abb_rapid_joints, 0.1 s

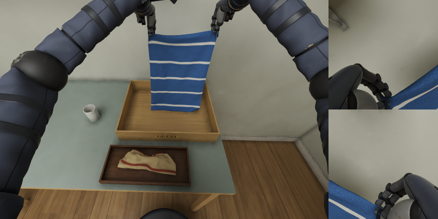R joints 92 30 -63 70 51 -76 36, 743 -208 438, 24 0 -97, 97 -3 24, 0, tips 19 44 121, 23 59 125, 5 52 122, -10 43 56, -22 42 51. L joints 93 11 -66 61 45 -76 43, 750 54 424, 24 0 -97, -97 3 -24, 0, tips 14 -44 122, 24 -57 124, 6 -58 125, -10 -43 56, -22 -42 51. Torso joints 784. Base. Head 0 49. Camera 129 0 653, 66 0 -75, 0 -100 0
T_ROB_R: MoveAbsJ [92.0,30.2,-62.8,70.1,50.6,-75.8,36.4], vmax, fine, tool0;
T_ROB_R: g_MoveTo 0.0;
T_ROB_R: Set_thumb [19.0,44.5,121.4];
T_ROB_R: Set_index [23.5,58.7,125.1];
T_ROB_R: Set_middle [5.0,52.2,122.4];
T_ROB_R: Set_ring [-10.2,43.1,56.1];
T_ROB_R: Set_little [-21.8,41.9,51.1];
T_ROB_L: MoveAbsJ [93.1,11.4,-65.8,60.8,44.7,-76.0,43.4], vmax, fine, tool0;
T_ROB_L: g_MoveTo 0.0;
T_ROB_L: Set_thumb [14.2,-44.2,122.2];
T_ROB_L: Set_index [23.8,-56.9,124.4];
T_ROB_L: Set_middle [6.1,-58.3,124.8];
T_ROB_L: Set_ring [-9.9,-43.2,55.8];
T_ROB_L: Set_little [-21.7,-41.6,51.0];
Set_torso [784.4];
Set_base [0.0,0.0,0.0];
Set_head [0.0,48.7];

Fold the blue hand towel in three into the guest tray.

T_ROB_R: MoveAbsJ [92.0,29.7,-62.8,69.2,50.4,-75.3,36.1], vmax, fine, tool0;
T_ROB_R: Set_thumb [18.2,60.0,114.5];
T_ROB_R: Set_index [21.3,46.5,120.5];
T_ROB_R: Set_middle [5.1,46.3,119.3];
T_ROB_R: Set_ring [-10.3,43.4,55.9];
T_ROB_R: Set_little [-21.1,41.0,51.8];
T_ROB_L: MoveAbsJ [93.1,11.3,-65.8,60.2,44.5,-75.4,43.1], vmax, fine, tool0;
T_ROB_L: g_MoveTo 0.3;
T_ROB_L: Set_thumb [17.4,-62.6,113.7];
T_ROB_L: Set_index [21.8,-47.5,120.9];
T_ROB_L: Set_middle [5.5,-47.3,119.6];
T_ROB_L: Set_ring [-10.0,-43.5,55.6];
T_ROB_L: Set_little [-21.1,-40.8,51.6];
